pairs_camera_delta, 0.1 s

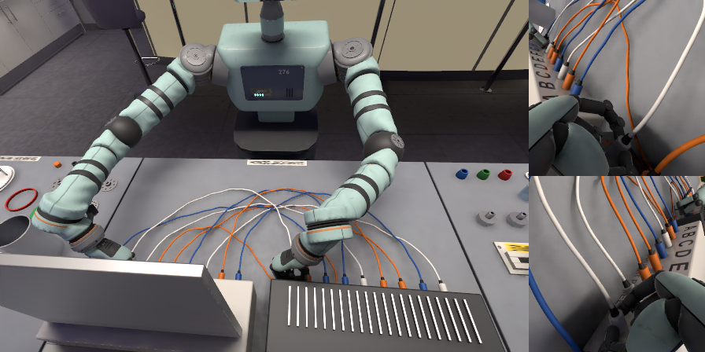R -337 235 616, -16 86 49, 98 18 1, 0, tips 14 29 90, 16 46 92, 6 38 52. L 60 239 581, 22 84 49, 96 -11 -25, 2, tips 16 -27 91, 21 -46 90, 5 -38 53. Base. Camera 634, -6 -65 -75

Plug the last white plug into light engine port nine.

R: position x=+2 y=-1 z=+0 rotation rx=+0.0 ry=-0.1 rz=+0.1 thumb thumb_x=+0 thumb_y=-1 thumb_z=+0 index index_x=+0 index_y=+1 index_z=+0 middle middle_x=+0 middle_y=+0 middle_z=+0 | L: position x=+0 y=-1 z=+1 rotation rx=+0.0 ry=+0.1 rz=+0.2 grip=+1 thumb thumb_x=+0 thumb_y=+1 thumb_z=+0 index index_x=+0 index_y=-1 index_z=+0 middle middle_x=+0 middle_y=+0 middle_z=+1
